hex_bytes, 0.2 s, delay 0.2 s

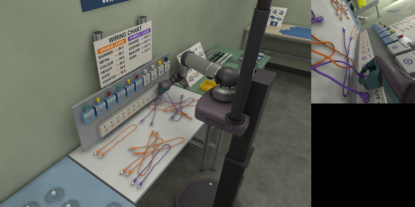R 28 978 1515, -54 83 13, -65 -31 -70, 1, tips 15 36 124, 18 59 126, 7 45 63, -10 43 55, -22 42 51. Base. Camera 1055, 0 58 82, 100 0 0

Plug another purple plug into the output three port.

7DB7FB7F8800800800FFE800800800800800800800800800800800800800800800800800800
